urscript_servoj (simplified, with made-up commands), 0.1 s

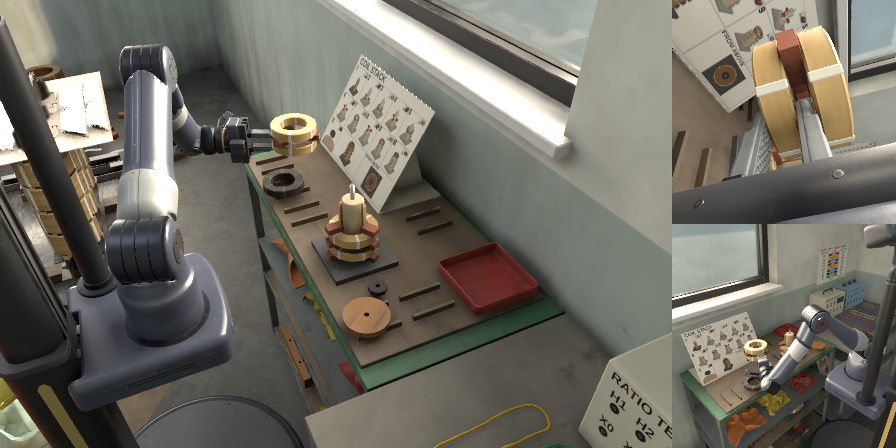R joints -72 60 77 -84 92 48, 422 390 193, 91 -41 -4, 4 -1 100, 24. Torso joints 531. Base. Camera 119 -799 881, 28 73 -62, 92 -39 -4
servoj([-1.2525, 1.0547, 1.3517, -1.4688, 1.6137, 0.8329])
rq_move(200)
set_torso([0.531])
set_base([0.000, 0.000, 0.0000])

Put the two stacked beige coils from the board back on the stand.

servoj([-1.1941, 0.9886, 1.4389, -1.4464, 1.6707, 0.8560])
rq_move(230)
